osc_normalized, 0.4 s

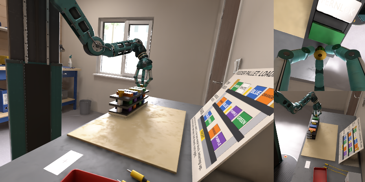R 221 482 127, 0 1 -100, -97 -23 0, 26, tips 0 -20 152, 20 11 153, -18 10 153. Base. Camera 799 -158 235, -69 71 -17, 70 71 10

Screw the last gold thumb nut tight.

[0.000, 0.000, 0.000, 0.000, 0.000, 0.000, 0.47, 0.000, -0.043, 0.000, 0.023, 0.012, -0.001, -0.032, 0.021, -0.001, 0.000, 0.000, 0.000]
